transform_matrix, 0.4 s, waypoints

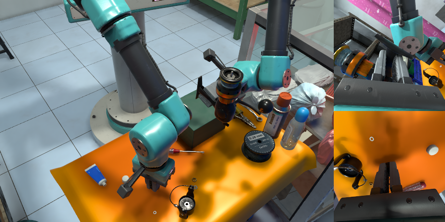R 780 -128 60, 0 0 -100, -75 -67 0, 6. L 727 35 275, 41 -89 21, -21 -32 -92, 16. Camera 1167 -238 731, -66 25 -71, 35 94 0
right matrix: 0.665 -0.747 0.003 0.780 -0.746 -0.665 -0.002 -0.128 0.003 0.000 -1.000 0.060; gripper: 0.006
left matrix: -0.885 -0.215 0.413 0.727 -0.334 -0.323 -0.886 0.035 0.323 -0.922 0.214 0.275; gripper: 0.016

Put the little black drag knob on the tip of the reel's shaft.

right matrix: 0.904 -0.428 0.005 0.777 -0.428 -0.904 0.001 -0.124 0.004 -0.003 -1.000 0.220; gripper: 0.000
left matrix: -0.886 -0.211 0.412 0.727 -0.335 -0.321 -0.886 0.035 0.319 -0.923 0.214 0.275; gripper: 0.000
